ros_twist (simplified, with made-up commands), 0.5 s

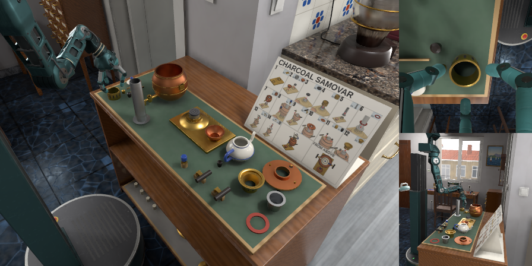R 385 209 78, 0 0 -100, -87 50 0, 70, tips 0 -43 152, 38 22 153, -38 22 152. Base. Camera -19 -886 778, 48 57 -67, 77 -64 0

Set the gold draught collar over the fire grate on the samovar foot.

twist: {linear: {x: 0.001, y: -0.001, z: -0.038}, angular: {x: 0.00, y: 0.00, z: 0.00}}
gripper: {position: 0.071}
thumb: {thumb_x: 0.000, thumb_y: 0.000, thumb_z: 0.000}
index: {index_x: 0.000, index_y: 0.000, index_z: 0.000}
middle: {middle_x: 0.000, middle_y: 0.000, middle_z: 0.000}
cmd_vel: {linear: {x: 0.000, y: 0.000}, angular: {z: 0.000}}
